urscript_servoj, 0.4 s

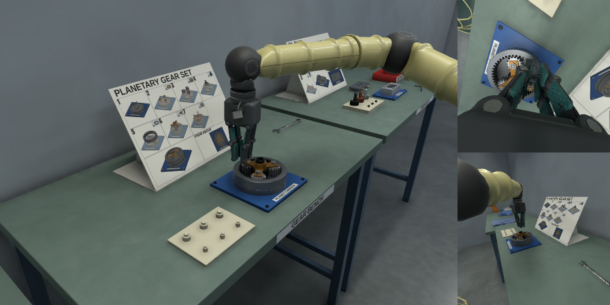R joints 105 33 83 97 103 89 -35, 761 -63 114, -1 1 -100, 99 14 -1, 13. Torso joints 538. Base. Camera 292 634 530, 53 -72 -44, -81 -59 0
servoj([1.8365, 0.5772, 1.4439, 1.6884, 1.8025, 1.5608, -0.6178])
rq_move(225)
set_torso([0.538])
set_base([0.000, 0.000, 0.0000])

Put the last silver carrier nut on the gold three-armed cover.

servoj([1.8235, 0.6245, 1.4215, 1.6854, 1.7757, 1.5489, -0.6970])
rq_move(255)
set_base([0.000, 0.000, 0.0001])
